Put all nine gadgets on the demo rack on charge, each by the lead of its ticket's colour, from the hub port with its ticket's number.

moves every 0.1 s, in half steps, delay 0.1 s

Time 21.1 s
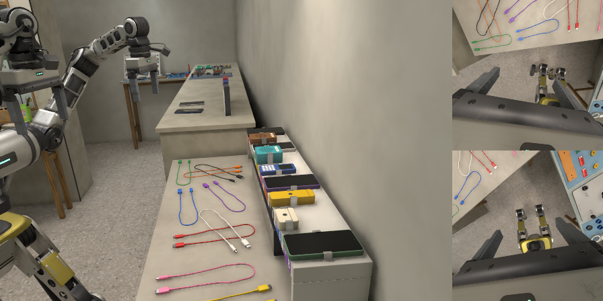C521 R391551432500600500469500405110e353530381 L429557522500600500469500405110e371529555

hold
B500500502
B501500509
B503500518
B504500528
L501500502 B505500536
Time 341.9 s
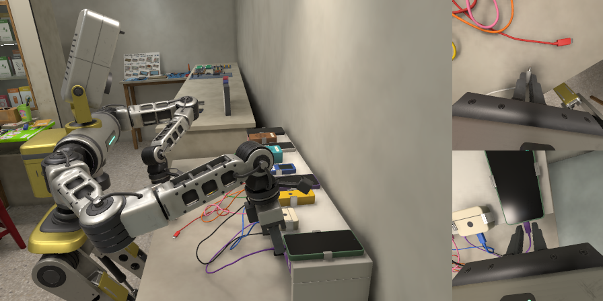C521 R521618397522598500504500400030e442582375 L445652486519597482433500426009e457578561

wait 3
R496496499500500500540 L501492502
R492492501501500502540 L499482504
R492482501501500502540 L499464511502496499500
R491476499500500500540 L502448518502492499500
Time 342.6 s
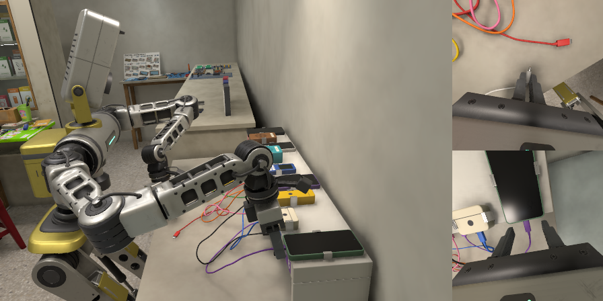C521 R519616397521598501504500400070e442581375 L445648487520597483434500425009e457576563

R487470498 L503438528500490500500
R482466497502500499500 L505434540500488500500
R480466498 L505440553500486500500
R476468497499500498500 L506448563500486500500
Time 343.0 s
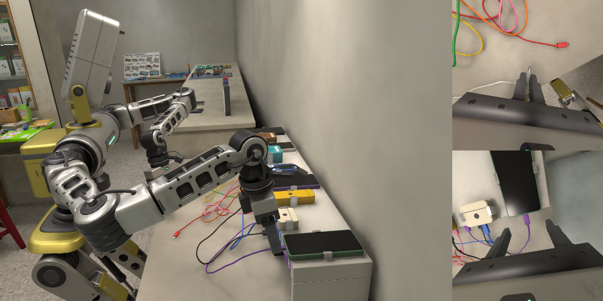C521 R516609397522598502504501400110e440579374 L446635495521596484441500419009e452568573

R473470496 L510456568502486499500
R471472495501500497500 L513462571503484501500e447478575
R470474493501500496500 L512468574501484502500
R468474492501500496500e470492480 L513470576500486500500
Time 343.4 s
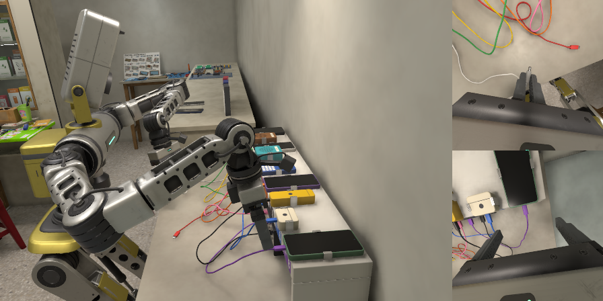C521 R510603396524597501504500400110e435579371 L448626511522597487450500413009e441564589

R468474492501500496500 L515474577502486499500
R468480492501500496500 L517478577502484499500
R468484494501500496500 L518480578500484500500
R466480494501500496500 L518478580500484500500
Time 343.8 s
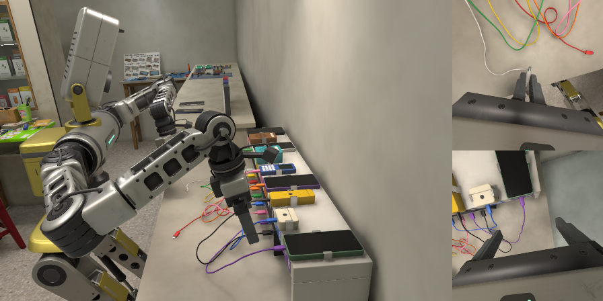C521 R504599394528596502504500400110e429578367 L452621525524597489459500409009e426565604

R467480496501500496500 L524482578500482500500
R467482496501500496500 L532484576502482499500
R467482496501500496500 L537486574502482499500
R465482497 L543486572502480499500
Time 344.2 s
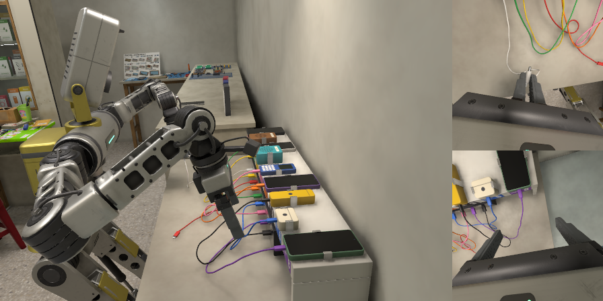C521 R497595394531595502504500400110e422577364 L457618542525597492470500404009e413569612

R463482497501500496500 L550486568500480500500
R465484495 L557488563499482498500
R465484495501500496500 L561488558501482497500
R465486495 L564490552501482497500
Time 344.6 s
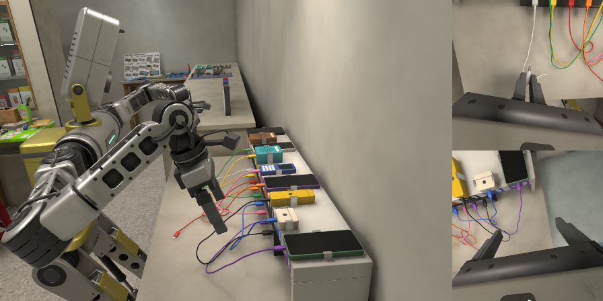C521 R489591393534594502504501400110e416577362 L469615556526596495484500401009e409571614

R465488495501500496500 L568490545501484497500
R463488496 L572492539499486498500e527490487
R463488496501500496500 L577496527499488498500
R463488496501500496500 L580502518501488497500
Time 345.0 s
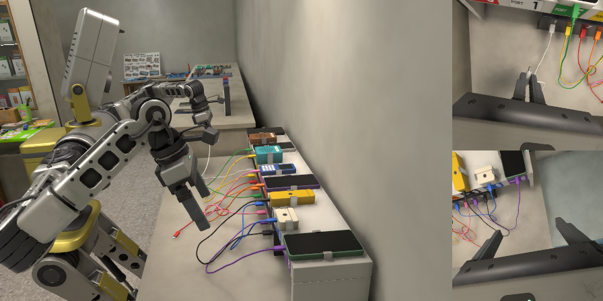C521 R481588392537593502504501400110e409578360 L484613565527596499495500400009e415569611

R463488496501500496500 L580508511502490499500
R463488497 L578510512500492500500
R467490496499498496500 L573512509500494500500
R470492497 L563512504501496497500e539496472
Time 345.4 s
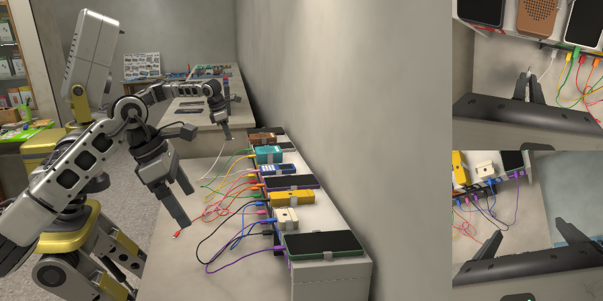C521 R472585391541591502505500400110e402579359 L502615568527596501503500400009e426569605

R478496497501500497500 L542508501501498497500
R487498500 L526504502
R494498500 L513502500
hold
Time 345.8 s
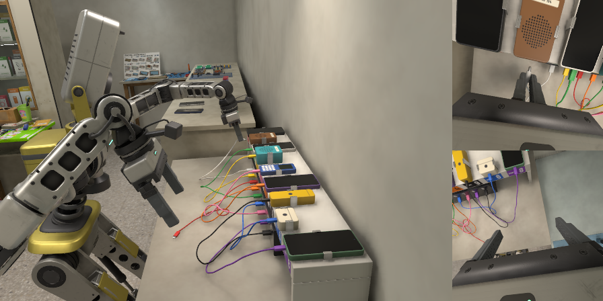C521 R469585391542591503505501400110e399580359 L508616568527596501504500400009e430569601

hold
hold
L501502502500498500500
L504502505498498501500
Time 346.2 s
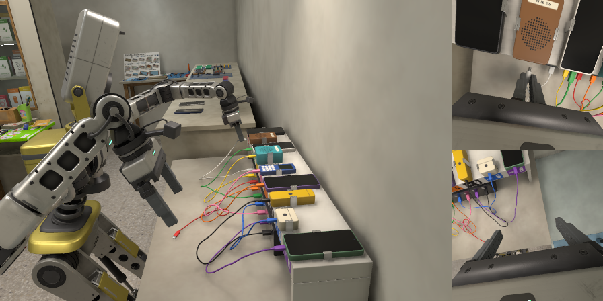C521 R469585391542591503505501400110e399580359 L509616568528596502504500400009e430569601

L506502504
L507500502
hold
hold
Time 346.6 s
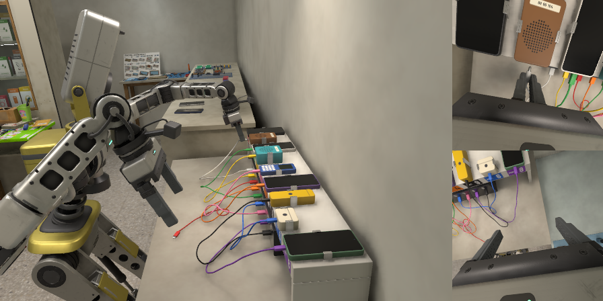C521 R469585391542591503505501400110e399580359 L510617568527596501504500400009e431569601

hold
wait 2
L503500501
hold
L504500501
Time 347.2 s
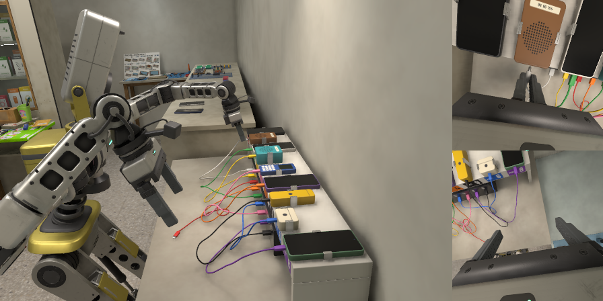C521 R469585391542591503505501400110e399580359 L510617569527596501504500400009e431569601

hold
L504500499
L504500501
L504500501
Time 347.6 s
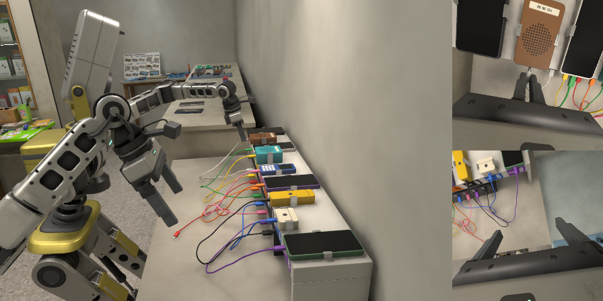C521 R469585391542591503505501400110e399580359 L511617569527596501504500400009e432569600

hold
L504500501
L506500500
L506500500
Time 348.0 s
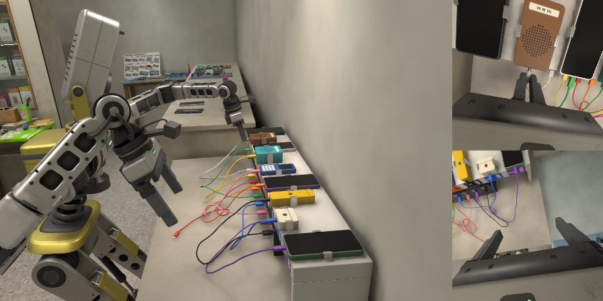C521 R469585391542591503505501400110e399580359 L511616569527596501504500400009e432569600

L506500500
L508500499
L508500499
L511500501
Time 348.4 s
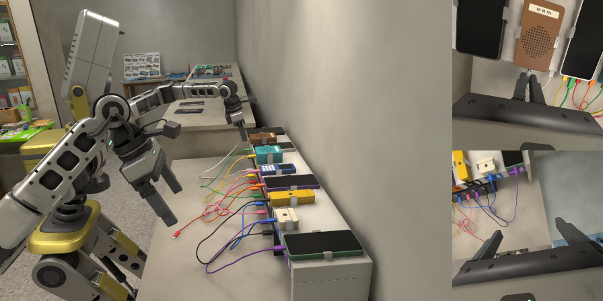C521 R469584391542591503505501400110e399580359 L512616569526596501505500400009e433569599

hold
L513502500
L513502500501498497500
L513502500
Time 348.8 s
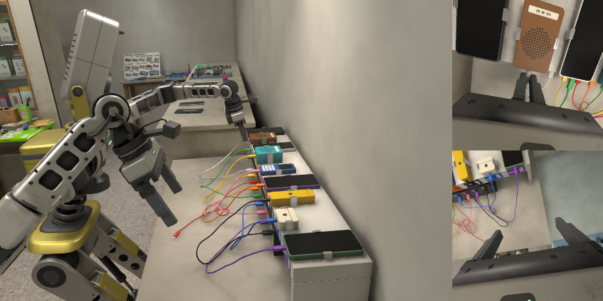C521 R469584391542591503505501400110e399580359 L513616569526596502505500400009e433569599

L511502501
L513502500
L513502500
hold
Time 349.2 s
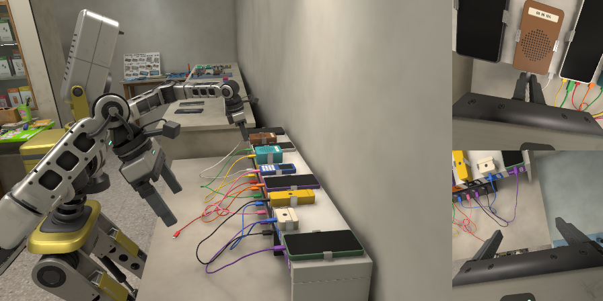C521 R469584391542591503505501400110e399580359 L513616569525597502505500400009e434569598

L513502502
L511502501
L508500499
L504502501
L500502500
L499502498
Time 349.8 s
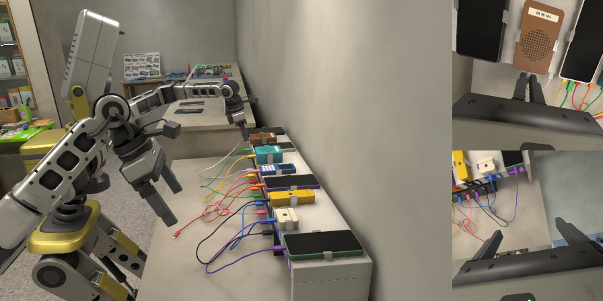C521 R469585391542591503505501400110e399580359 L513616569527596502505500400009e433569599

hold
hold
L499502498500502500517
hold
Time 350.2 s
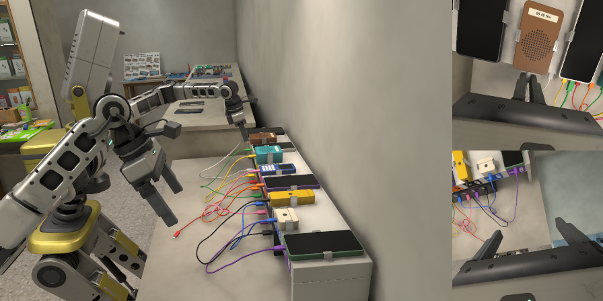C521 R469585391542591503505501400110e399580359 L513617568527596502505500400014e433569599

hold
hold
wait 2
L499490503
L494478502
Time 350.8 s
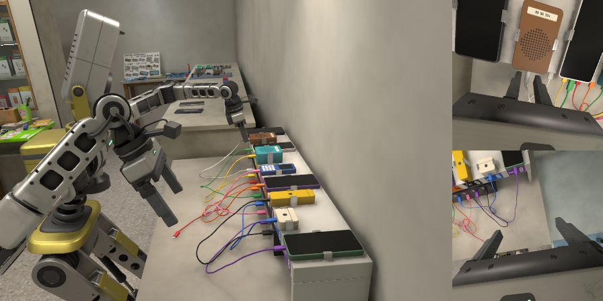C521 R469585391542591503505501400110e399580359 L513616568527596502505500400026e433569599

L483460499498500501500
L468452494498502501500
L447460480500510500500e468480519
L429476463501518502500
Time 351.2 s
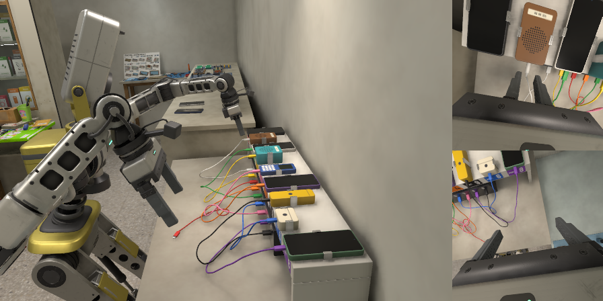C521 R469585391542591503505501400110e399580359 L504607566527596500500500400026e429566602

L422488448501526502500
L423492441499530503500
L426494436499532503500
L428494431499534503500
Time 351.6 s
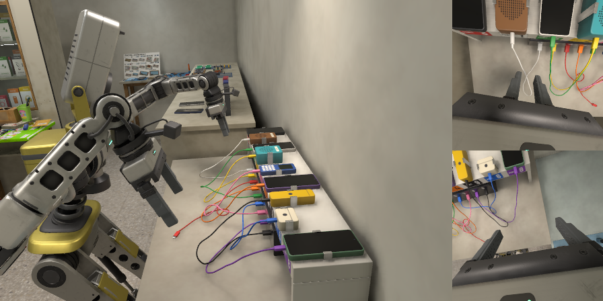C521 R469585391542591503505501400110e399580359 L490605555526596495481500402026e423565606

L435496427501536502500e497490499
L441500423501536502500
L448508420498538501500
L454514420498538501500
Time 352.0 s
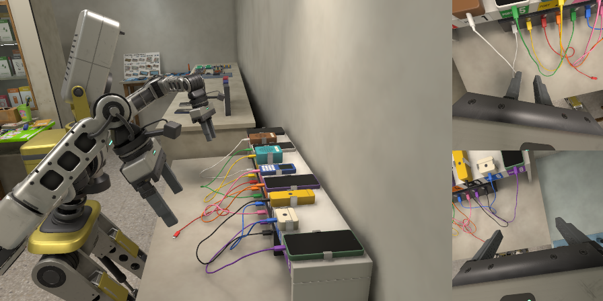C521 R469585391542591503505501400110e399580359 L477605539523597488456500410026e424564605

L459516421500536500500
L461518422500536500500
L466518423498536501500e538492468
L469520420499538503500
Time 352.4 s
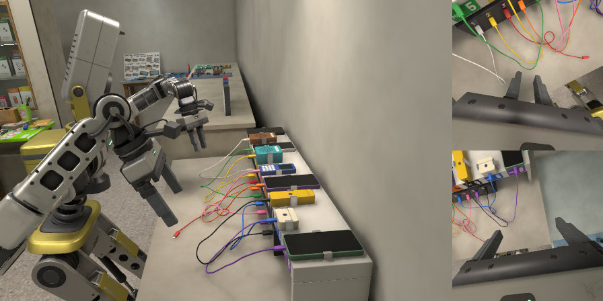C521 R469584391542591503505501400110e399579359 L467609521519597482431500428026e431563599

L469524420500538500500
L472526421500536500500
L472526423498536501500
L475528424498536501500e542504448
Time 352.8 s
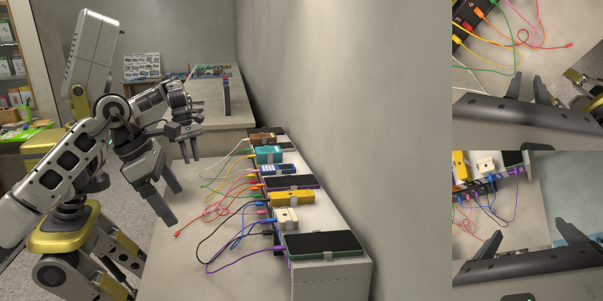C521 R469585391542591503505501400110e398579359 L461615504513597477414499449026e441563589

L476526428500536500500
L477526432500536500500
L480526433497538499500
L482526434497538499500
